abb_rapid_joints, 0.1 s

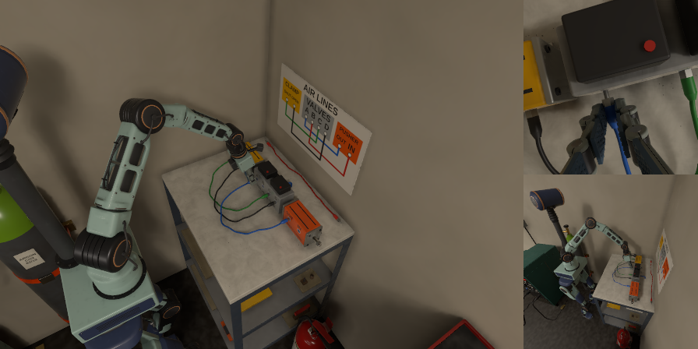R joints -44 46 -27 92 23 32 8, 597 231 927, 28 0 -96, 1 -100 0, 14. Torso joints 401. Base. Camera 132 -599 1947, 37 59 -72, 86 -51 2
MoveAbsJ [-44.4,45.9,-27.4,92.4,23.1,32.0,8.1], vmax, fine, tool0;
g_MoveTo 13.6;
Set_torso [401.4];
Set_base [0.0,0.0,0.0];

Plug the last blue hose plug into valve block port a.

MoveAbsJ [-43.7,46.6,-27.2,91.3,23.2,31.7,7.8], vmax, fine, tool0;
g_MoveTo 0.0;
Set_base [0.2,0.0,0.0];
